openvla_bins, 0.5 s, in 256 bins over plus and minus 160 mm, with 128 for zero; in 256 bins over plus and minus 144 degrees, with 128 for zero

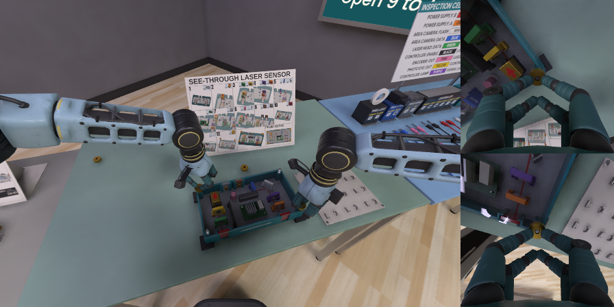R 216 150 505, 5 72 70, 81 -44 40, 10, tips 19 -13 129, 19 13 129, -19 5 127, -19 -6 127. L -91 85 567, 2 62 78, -94 -26 24, 10, tips 19 13 129, 19 -13 129, -19 -5 127, -19 6 127. Base. Head 0 47. Camera 551, 0 -68 -73

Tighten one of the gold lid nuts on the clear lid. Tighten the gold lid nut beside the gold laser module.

126 130 128 128 134 134 0 128 126 129 128 131 131 128 132 130 128 125 130 131 131 129 128 135 136 0 128 126 127 128 130 126 128 131 126 128 125 126 128 128 128 128 128
